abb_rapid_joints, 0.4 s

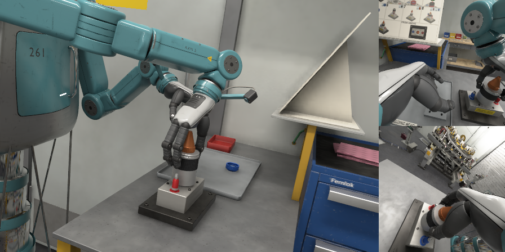R joints 84 -18 -91 22 69 -116 154, 518 -60 118, 0 0 -100, -42 -91 0, 57, tips 15 11 125, 24 83 125, 6 82 126. L joints 11 13 -14 129 16 -74 62, 475 107 151, 26 -67 -69, -93 -36 0, 35, tips 15 -12 124, 15 -81 125, 6 -43 74. Torso joints 366. Base. Camera 662 -709 347, -21 95 -23, 96 25 14
T_ROB_R: MoveAbsJ [84.4,-18.2,-90.8,22.3,68.6,-115.6,153.7], vmax, fine, tool0;
T_ROB_R: g_MoveTo 56.6;
T_ROB_R: Set_thumb [14.9,10.9,124.6];
T_ROB_R: Set_index [23.8,82.5,125.4];
T_ROB_R: Set_middle [6.4,82.4,125.5];
T_ROB_L: MoveAbsJ [11.5,12.7,-14.3,128.5,16.1,-74.1,62.2], vmax, fine, tool0;
T_ROB_L: g_MoveTo 35.1;
T_ROB_L: Set_thumb [15.2,-12.1,124.5];
T_ROB_L: Set_index [15.5,-80.9,125.5];
T_ROB_L: Set_middle [6.4,-43.5,74.4];
Set_torso [366.1];
Set_base [0.0,0.0,0.0];

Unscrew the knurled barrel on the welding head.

T_ROB_R: MoveAbsJ [84.4,-18.2,-91.1,22.4,68.3,-115.2,152.9], vmax, fine, tool0;
T_ROB_R: g_MoveTo 47.3;
T_ROB_R: Set_thumb [14.9,15.9,124.6];
T_ROB_R: Set_index [23.8,77.5,125.4];
T_ROB_R: Set_middle [6.4,77.4,125.6];
T_ROB_L: Set_thumb [15.3,-11.6,124.1];
T_ROB_L: Set_index [15.5,-81.6,125.4];
T_ROB_L: Set_middle [6.3,-44.1,74.5];
Set_base [0.1,0.0,0.0];
